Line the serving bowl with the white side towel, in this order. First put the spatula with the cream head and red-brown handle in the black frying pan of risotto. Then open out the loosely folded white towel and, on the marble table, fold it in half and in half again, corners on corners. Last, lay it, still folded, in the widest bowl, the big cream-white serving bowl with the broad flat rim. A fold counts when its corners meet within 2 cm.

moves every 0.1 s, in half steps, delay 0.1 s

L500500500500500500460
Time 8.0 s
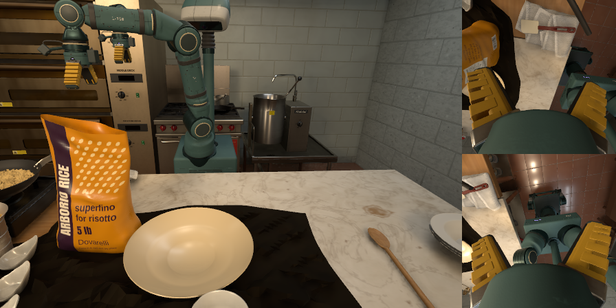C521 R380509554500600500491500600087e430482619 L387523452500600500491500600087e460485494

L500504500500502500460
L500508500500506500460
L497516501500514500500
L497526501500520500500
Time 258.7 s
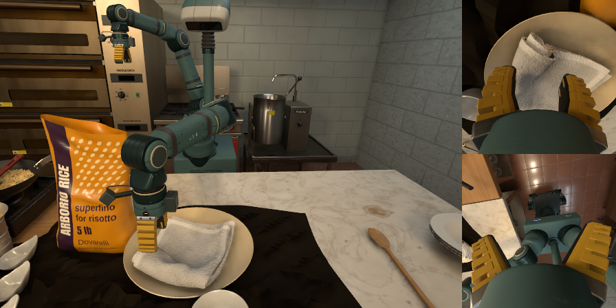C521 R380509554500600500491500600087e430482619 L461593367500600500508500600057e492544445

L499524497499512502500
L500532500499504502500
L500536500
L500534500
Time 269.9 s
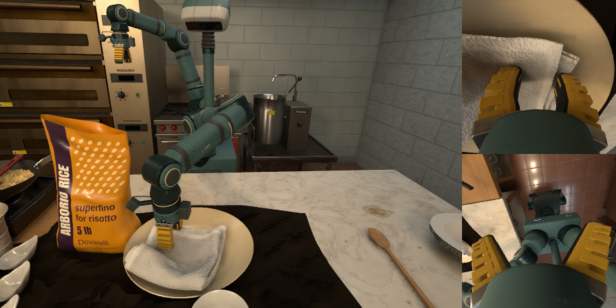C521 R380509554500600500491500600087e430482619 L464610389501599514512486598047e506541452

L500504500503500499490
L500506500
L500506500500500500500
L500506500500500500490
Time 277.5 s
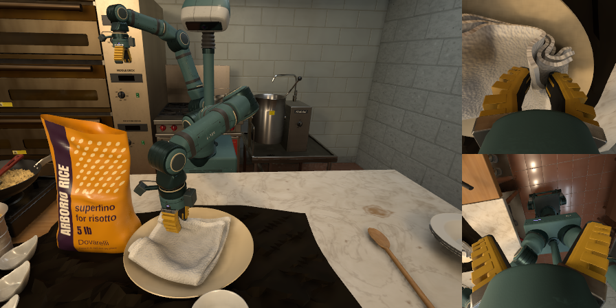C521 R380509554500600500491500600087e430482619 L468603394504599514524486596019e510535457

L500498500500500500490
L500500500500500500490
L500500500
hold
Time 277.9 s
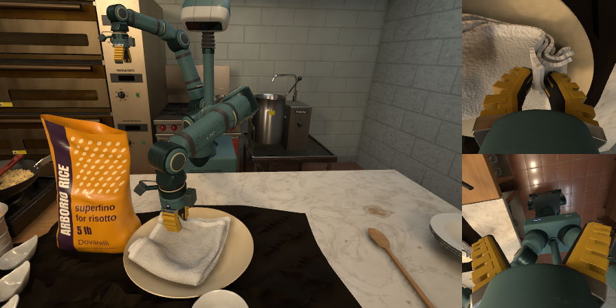C521 R380509554500600500491500600087e430482619 L468603394504599514524486596015e510535457

L500500500500500500495
L500500500500500500495
hold
hold
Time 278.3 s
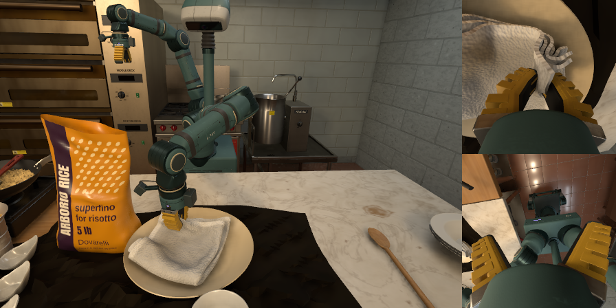C521 R380509554500600500491500600087e430482619 L468603394504599514524486596005e510535457

hold
hold
hold
hold
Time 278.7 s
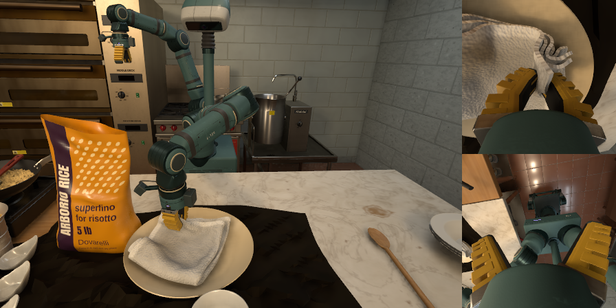C521 R380509554500600500491500600087e430482619 L468603394504599514524486596005e510535457

hold
hold
hold
hold
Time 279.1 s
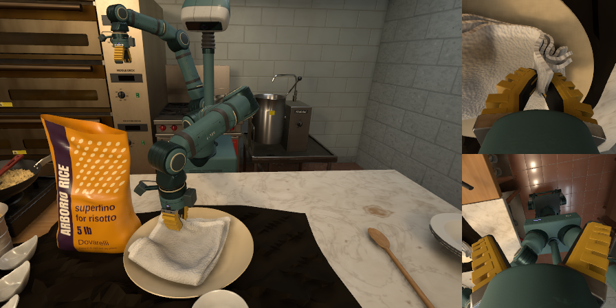C521 R380509554500600500491500600087e430482619 L468603394504599514524486596005e510535457

hold
hold
hold
hold
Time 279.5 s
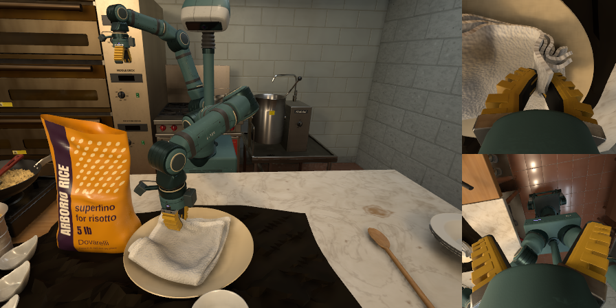C521 R380509554500600500491500600087e430482619 L468603394504599514524486596005e510535457

hold
hold
hold
hold
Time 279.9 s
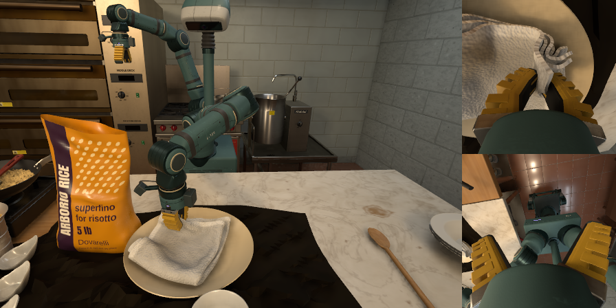C521 R380509554500600500491500600087e430482619 L468603394504599514524486596005e510535457

hold
hold
hold
hold
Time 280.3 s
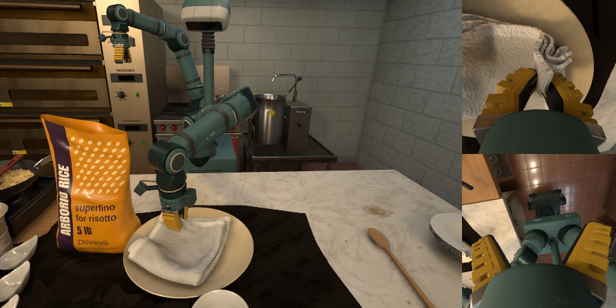C521 R380509554500600500491500600087e430482619 L468603394504599514524486596005e510535457

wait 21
L500496504
L502494507
L503492510
L503494510
hold
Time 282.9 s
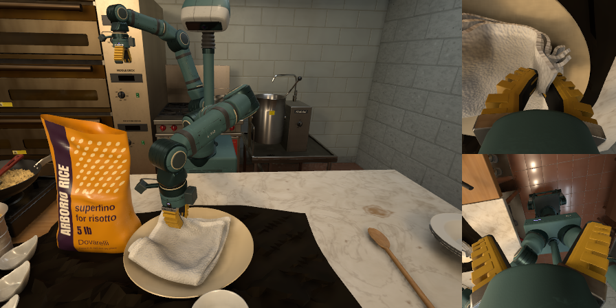C521 R380509554500600500491500600087e430482619 L468601396504599513524486596005e511533458

hold
hold
L504500501
L509500506
L510506508
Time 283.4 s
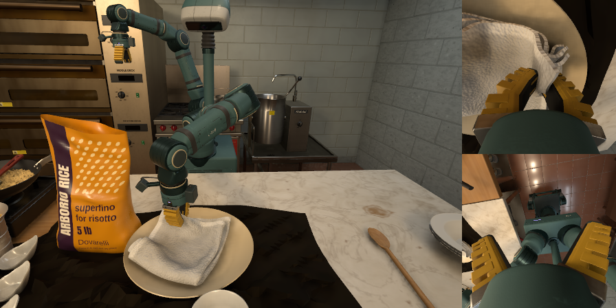C521 R380509554500600500491500600087e430482619 L469601396504599514524486596005e511533459

L508512507
L506512502
L503510499500500500540
L500506500500500500540
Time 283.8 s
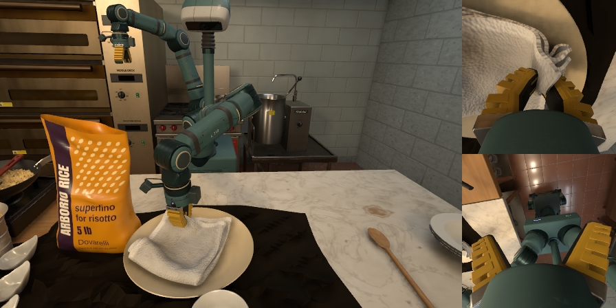C521 R380509554500600500491500600087e430482619 L470604397504599514524486596005e513534459

L500502500500500500540
L500500500500500500540
L500500500500500500531
hold
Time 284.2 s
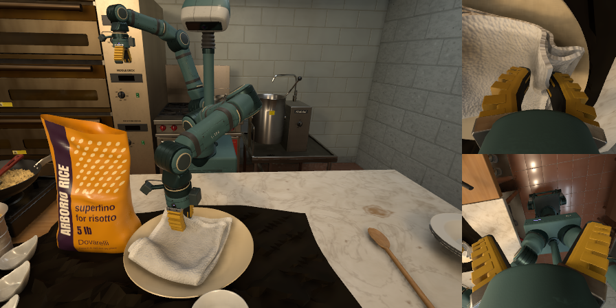C521 R380509554500600500491500600087e430482619 L470604397504599514524486596047e513534459

hold
L500496504
L502490511
L502484518
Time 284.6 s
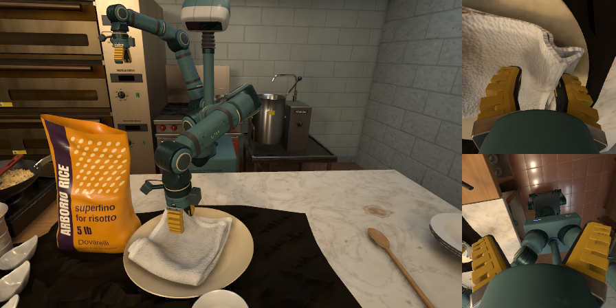C521 R380509554500600500491500600087e430482619 L470603398504599514524486596047e513533460

L502478522497498501500
L500466522490494505500
L496460522483492504500
L495464519483492504500
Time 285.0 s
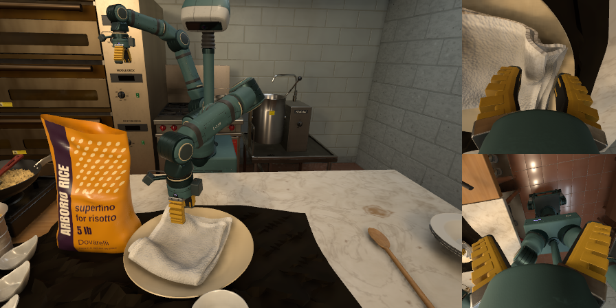C521 R380509554500600500491500600087e430482619 L470596403501600506521494598047e516525467

L495476513488494504500
L498490506495496502500
L500498500
L501500498500500500500
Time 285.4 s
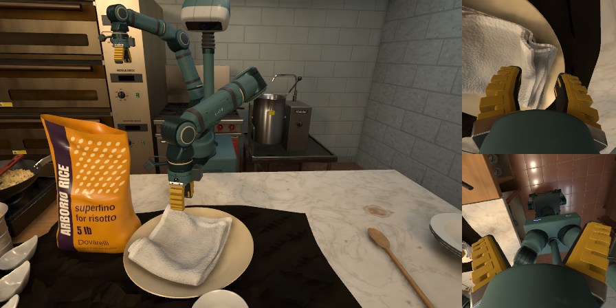C521 R380509554500600500491500600087e430482619 L470593405500600500517500598047e517521471

L500500500
L498500499500500500519
L493502495507500498500
L488506491516500498500
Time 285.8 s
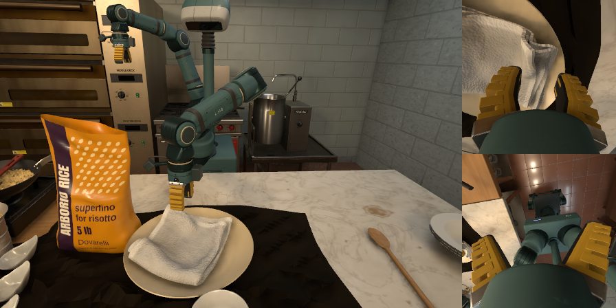C521 R380509554500600500491500600087e430482619 L469593404500600502518498598047e516522470

L480508486526498495500
L475510482533498493500
L475512482533498493500
L479516483530498495500
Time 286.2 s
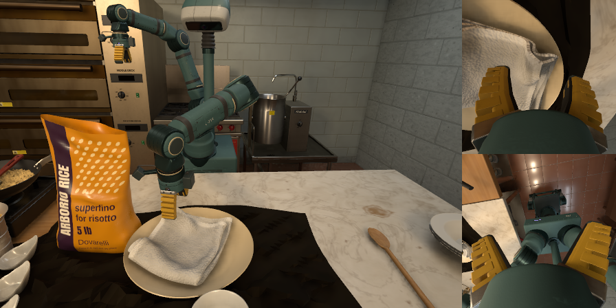C521 R380509554500600500491500600087e430482619 L464595401504597524516475596067e508530458

L485520490519500495500
L493526497508500497500
L497530501503500499500
L501530503
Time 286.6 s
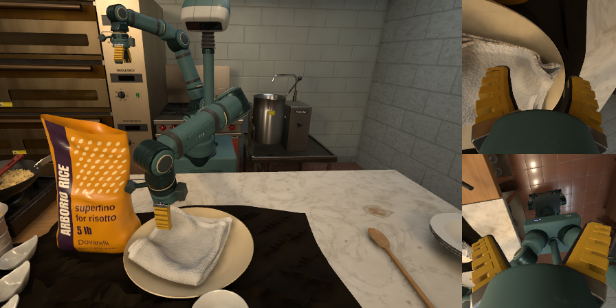C521 R380509554500600500491500600087e430482619 L462600399506594534515466593067e503536453

L502524507
L502514511
L502502516
L503496519
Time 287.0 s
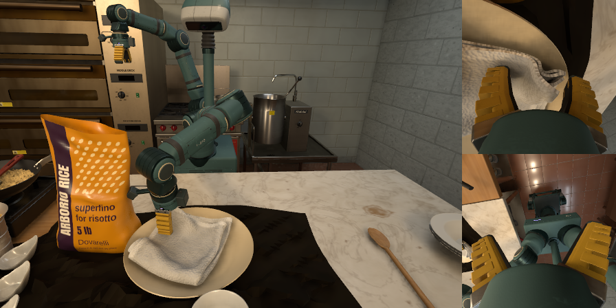C521 R380509554500600500491500600087e430482619 L463604402506594534515466593067e505537453

L505494521
L504494523
L505494521
L503494520
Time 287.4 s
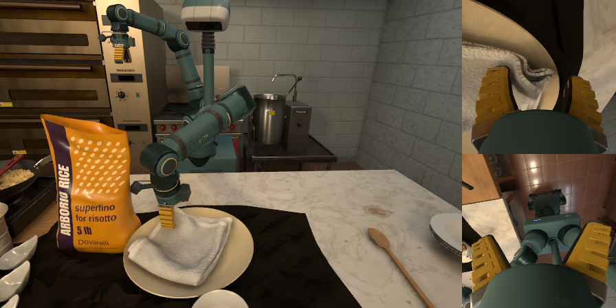C521 R380509554500600500491500600087e430482619 L464602407506594533515466593067e508533456

L502494516
L502496511
hold
hold
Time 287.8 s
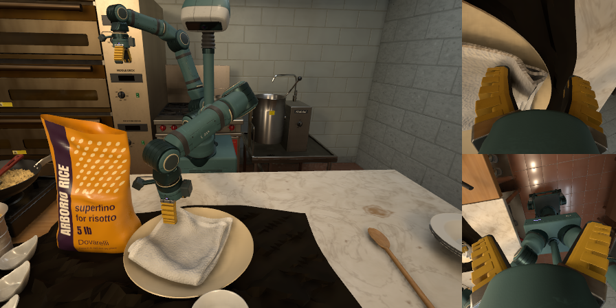C521 R380509554500600500491500600087e430482619 L464602409506594534515466593067e509531458

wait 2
L502496505
L503492510
L503486514
L502484518
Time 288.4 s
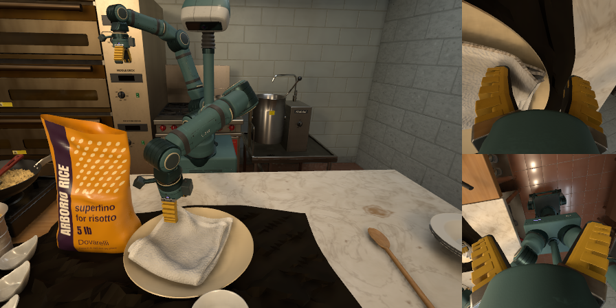C521 R380509554500600500491500600087e430482619 L464600411506594533515466593067e510530460

L503482519
L506480513496500500483
L509480499484502502500
L513478488474502505500
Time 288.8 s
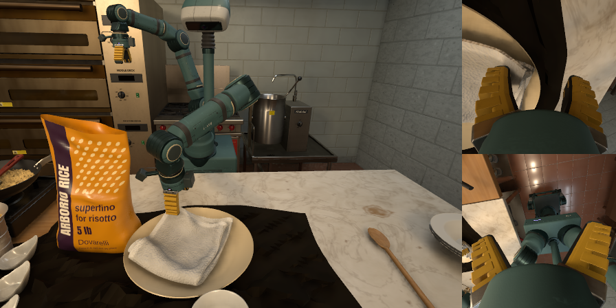C521 R380509554500600500491500600087e430482619 L465596414505595530515469594067e512525464

L515476482467502507500
L514478480467502507500
L511482483472500506500
L510486487479500505500
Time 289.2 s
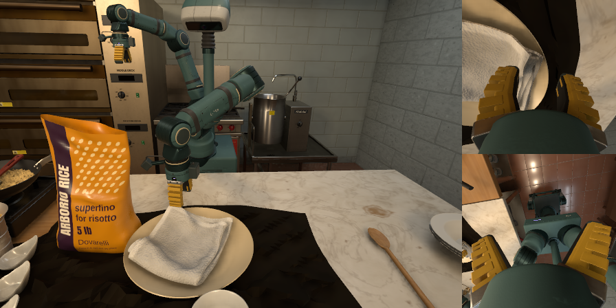C521 R380509554500600500491500600087e430482619 L468591410501600507517492598052e516519472

hold
L501498498497500501500
hold
hold
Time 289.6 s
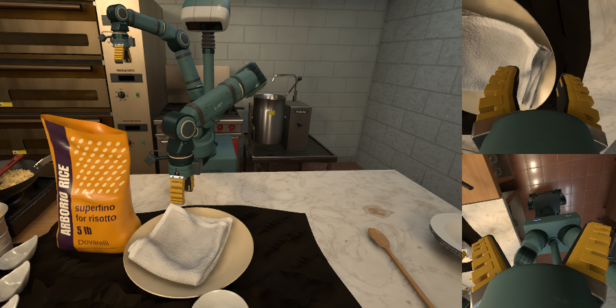C521 R380509554500600500491500600087e430482619 L469590408500600500517500598052e517518474

L491506496505502498489
L480510490512504496500
L465514484519506497500
L462516483521506495500
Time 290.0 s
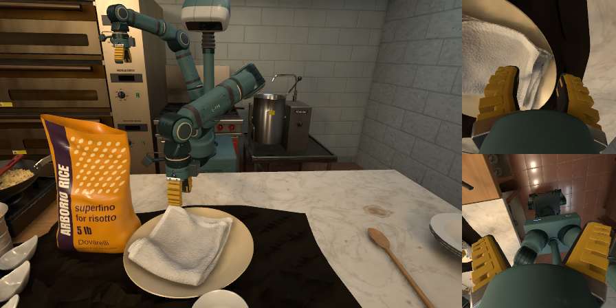C521 R380509554500600500491500600087e430482619 L465592407502600509520491598042e513521468

L468520488517504496500
L483524493508504497500
L494526498503502499500
L498526499
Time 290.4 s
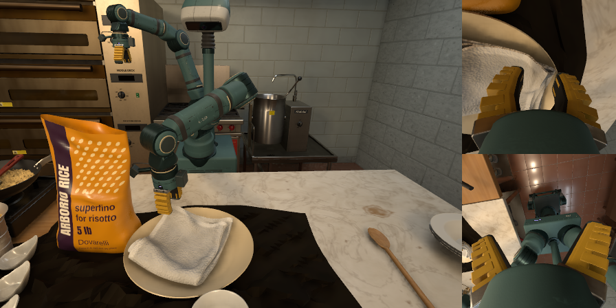C521 R380509554500600500491500600087e430482619 L460596405504598517523483596042e508526461

L500522500
L500514500
L500506500
hold
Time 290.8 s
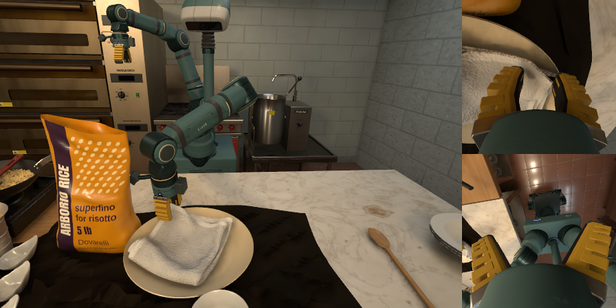C521 R380509554500600500491500600087e430482619 L460600405504598517522483596042e509528460

hold
L500500500500500500485
L500502500
hold
hold
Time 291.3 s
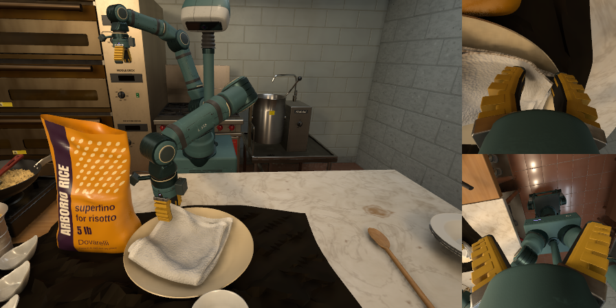C521 R380509554500600500491500600087e430482619 L460601405504598517522483596029e509528460

hold
hold
L500500500500500500490
L500500500500500500490
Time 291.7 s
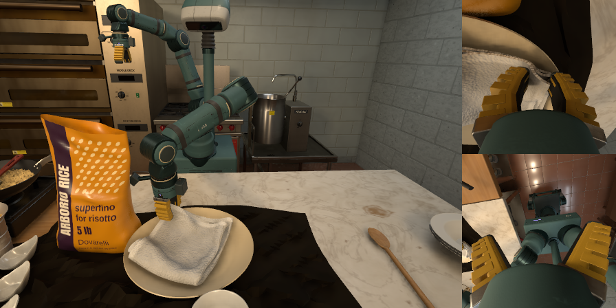C521 R380509554500600500491500600087e430482619 L460601405504598517522483596021e509528460

L500502500500500500490
L500500500500500500490
L500500500
hold
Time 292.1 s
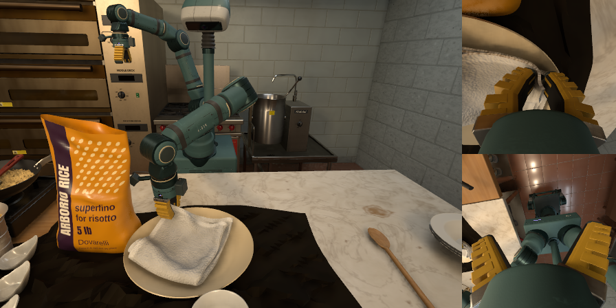C521 R380509554500600500491500600087e430482619 L460601405504598517522483596013e509528460

L500500500500500500494
L500502500500500500494
hold
hold
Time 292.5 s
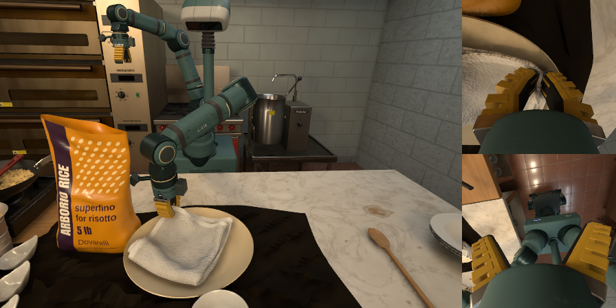C521 R380509554500600500491500600087e430482619 L460601405504598517522483596007e509528460

hold
L500500500500500500490
hold
hold
hold
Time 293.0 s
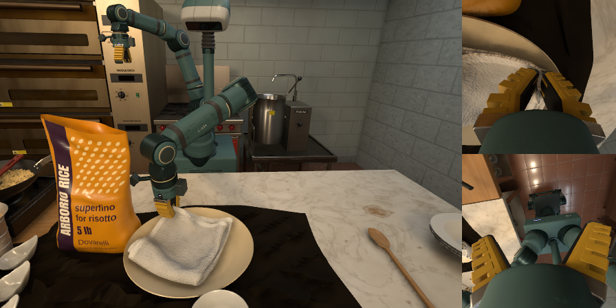C521 R380509554500600500491500600087e430482619 L460601405504598517522483596002e509528460

hold
hold
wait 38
L500496500
L502490501
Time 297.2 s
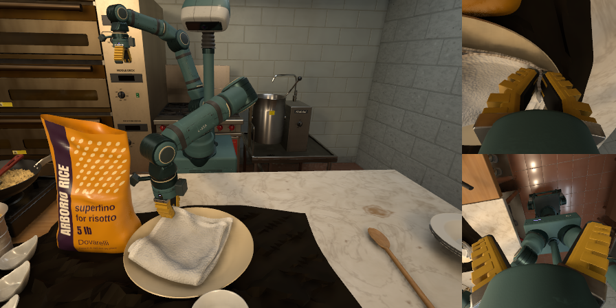C521 R380509554500600500491500600087e430482619 L460600405504598517522483596002e509528460

L502484501
L501482503
L502486505
L505492509
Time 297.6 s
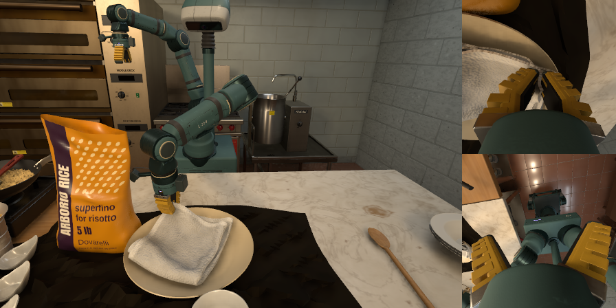C521 R380509554500600500491500600087e430482619 L461597405504599517522483596002e509526461

L508496512
L510502513
L509504510
L506502507
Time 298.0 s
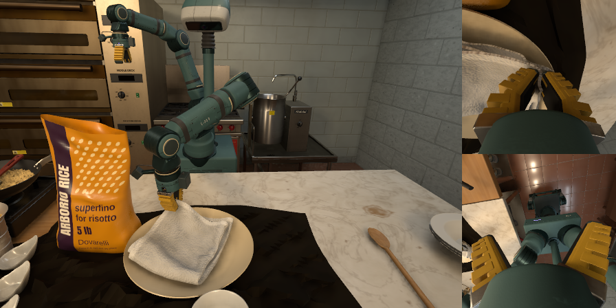C521 R380509554500600500491500600087e430482619 L463598408504599517522483596002e511525463

hold
L499500502
hold
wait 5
L501504498
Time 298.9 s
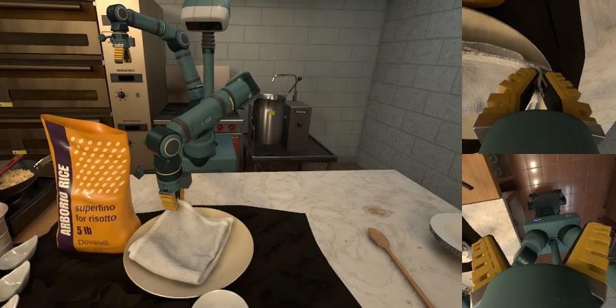C521 R380509554500600500491500600087e430482619 L463598408504598517522483596002e511525463

L501506498
L499508497
L499508497500500500540
hold
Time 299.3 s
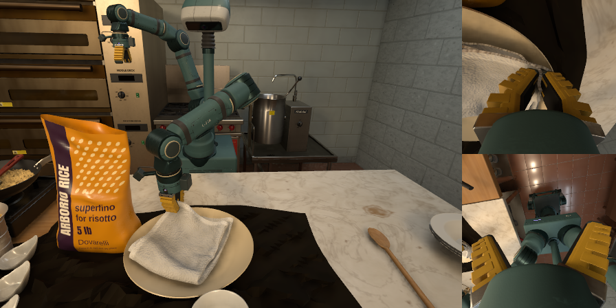C521 R380509554500600500491500600087e430482619 L463599408504598517522483596002e511526463

hold
hold
hold
hold
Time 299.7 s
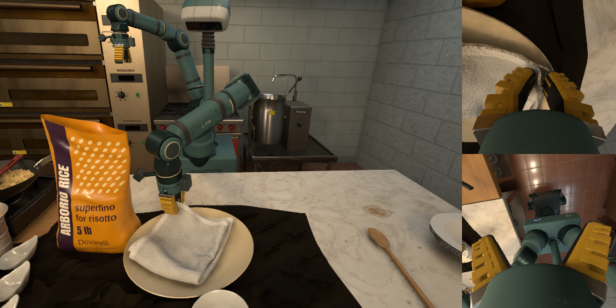C521 R380509554500600500491500600087e430482619 L463599408504598517522483596035e511526463

hold
hold
L499500502
L500498504
L501498509
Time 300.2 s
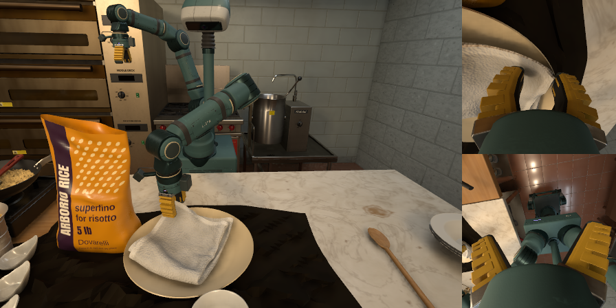C521 R380509554500600500491500600087e430482619 L463599408504598517522483596042e511525463

L503496514
L505494521
L506492524e513492516
L506492522
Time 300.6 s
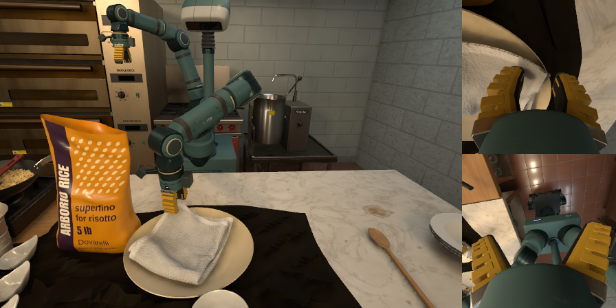C521 R380509554500600500491500600087e430482619 L464598413504599517522483596042e513523466

L505488519
L504480517
L508472507497500501500
L513470499493498502509
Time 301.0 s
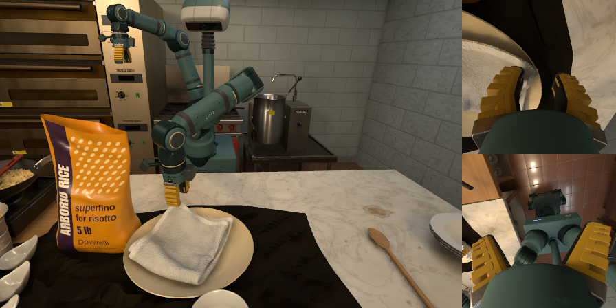C521 R380509554500600500491500600087e430483619 L466593415504599515522485596042e514520470

L521472485486494503500
L527476474479492505500
L527482474481494503500
L520488482486496503500
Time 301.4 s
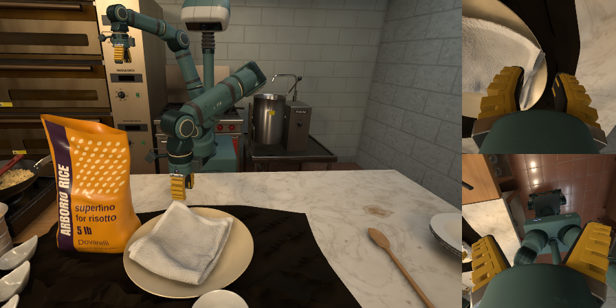C521 R380509554500600500491500600087e430483619 L471588411501600502518498598052e517517476

L508494490
L503498497
hold
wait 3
L510494506500498500528
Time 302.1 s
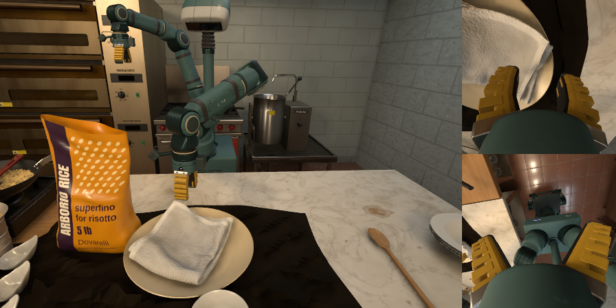C521 R380509554500600500491500600087e430483619 L472588410500600500517500598052e518516477

L525488514
L546478526500496500500
L561470537500494500500
L571464543500492500500
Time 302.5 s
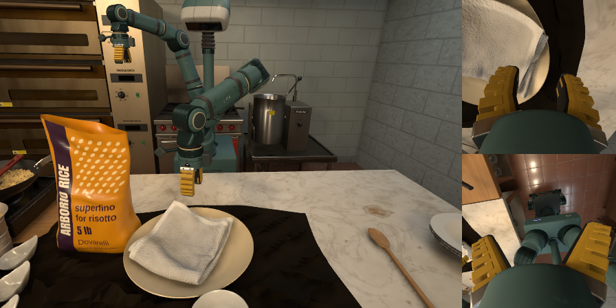C521 R380509554500600500491500600087e430483619 L481583415500600500514500599066e523513486

L575462544500492500500e541492572
L577462545500492500500
L581462547502492501500
L581460547502492501500
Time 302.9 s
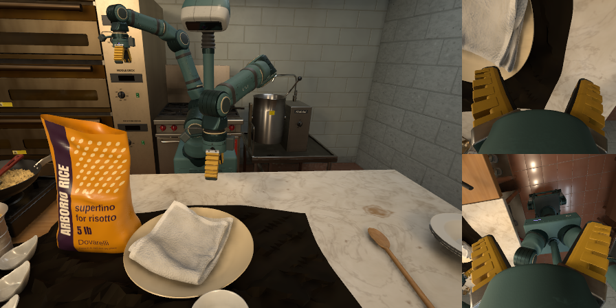C521 R380509554500600500491500600087e430482619 L498574426500600499508501600081e531511502

L577460545500492500500
L571464543501492498500
L566468539503492499500
L549476528502494501500e513506539
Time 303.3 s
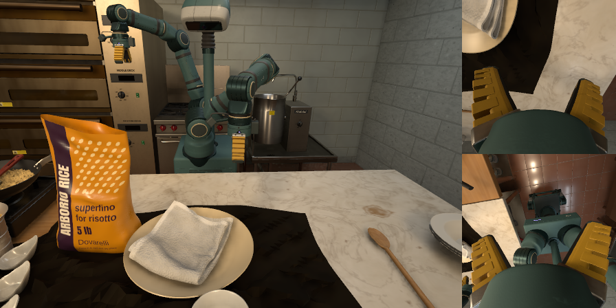C521 R380509554500600500491500600087e430482619 L514566435500600500502500600081e534511517

L532486517e510508523
L514494508
L504498501
hold
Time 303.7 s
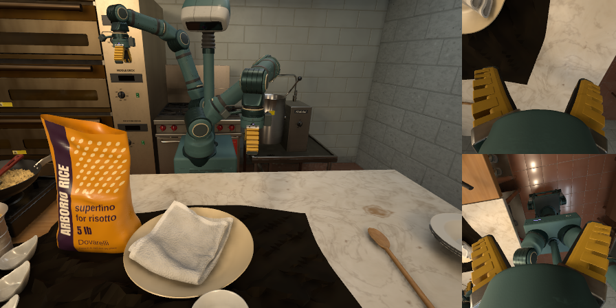C521 R380509554500600500491500600087e430482619 L518564438499600500501500600081e535512521

hold
hold
hold
hold
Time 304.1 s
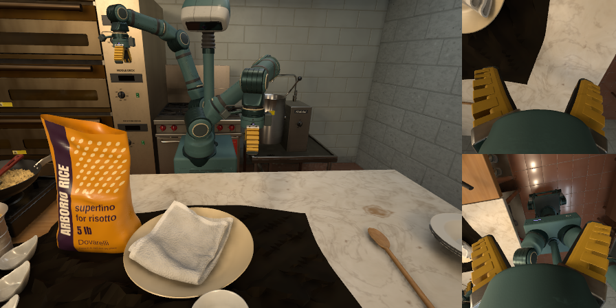C521 R380509554500600500491500600087e430482619 L518564438500600500501500600081e535512520

hold
hold
hold
hold
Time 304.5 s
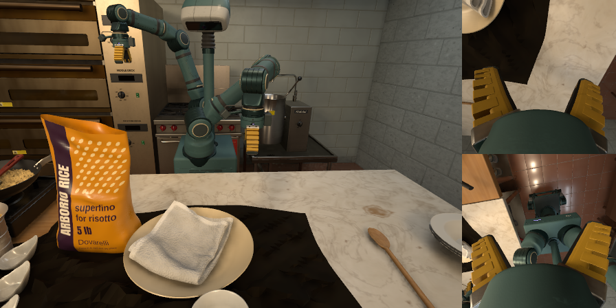C521 R380509554500600500491500600087e430482619 L518564438500600500501500600081e535512520

done
